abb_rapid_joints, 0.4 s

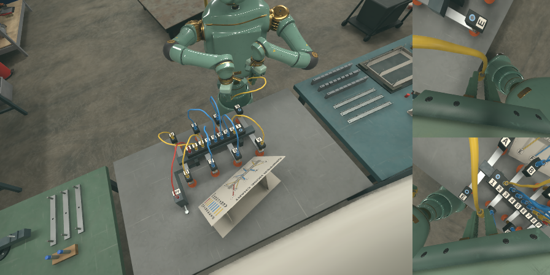R joints 116 23 -97 83 143 -107 20, 518 -85 290, 3 8 -100, 96 -29 1, 15. L joints 78 25 -63 127 133 -137 91, 358 59 214, 10 -14 -98, -83 -56 0, 15. Torso joints 347. Base. Camera 1184 -133 1087, -49 -9 -87, 5 99 -13
T_ROB_R: MoveAbsJ [116.4,22.6,-97.4,83.2,142.7,-106.7,20.4], vmax, fine, tool0;
T_ROB_R: g_MoveTo 14.6;
T_ROB_L: MoveAbsJ [78.3,25.3,-62.6,127.4,133.2,-137.3,91.1], vmax, fine, tool0;
T_ROB_L: g_MoveTo 14.8;
Set_torso [346.9];
Set_base [0.0,0.0,0.0];

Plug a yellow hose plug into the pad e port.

T_ROB_R: MoveAbsJ [116.1,32.3,-97.3,100.6,131.6,-91.3,36.6], vmax, fine, tool0;
T_ROB_R: g_MoveTo 0.0;
T_ROB_L: MoveAbsJ [69.1,20.3,-51.0,117.9,123.5,-138.9,71.6], vmax, fine, tool0;
T_ROB_L: g_MoveTo 0.0;
Set_base [0.0,0.1,0.0];
